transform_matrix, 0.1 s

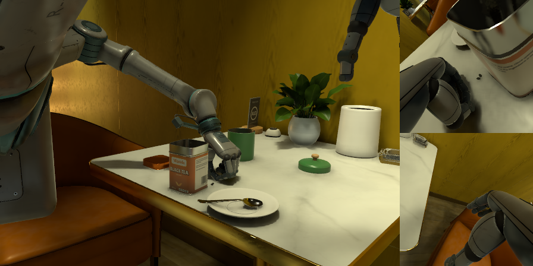R 514 -250 1047, 0 0 -100, 99 -15 0, 93, tips 15 -10 122, 21 103 119, 4 105 123, -13 105 119, -28 102 98. L 535 199 744, -5 1 -100, -31 95 3, 0, tips 18 -41 103, 20 -52 103, 7 -36 86, -9 -31 78, -18 -32 70. Camera 107 -544 1058, 44 88 -21, 90 -44 2
right matrix: 0.151 0.989 0.001 0.514 0.989 -0.151 0.000 -0.250 0.000 0.001 -1.000 1.047; gripper: 0.093; thumb: 0.015 -0.010 0.122; index: 0.021 0.103 0.119; middle: 0.004 0.105 0.123; ring: -0.013 0.105 0.119; little: -0.028 0.102 0.098
left matrix: -0.948 -0.313 -0.055 0.535 -0.314 0.949 0.012 0.199 0.048 0.028 -0.998 0.744; gripper: 0.000; thumb: 0.018 -0.041 0.103; index: 0.020 -0.052 0.103; middle: 0.007 -0.036 0.086; ring: -0.009 -0.031 0.078; little: -0.018 -0.032 0.070

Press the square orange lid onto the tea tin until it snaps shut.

right matrix: 0.151 0.989 0.001 0.514 0.989 -0.151 0.000 -0.249 0.000 0.001 -1.000 1.047
left matrix: -0.948 -0.313 -0.055 0.535 -0.314 0.949 0.011 0.199 0.048 0.028 -0.998 0.748; thumb: 0.018 -0.040 0.104; index: 0.020 -0.052 0.102; middle: 0.007 -0.035 0.084; ring: -0.009 -0.030 0.076; little: -0.017 -0.032 0.069
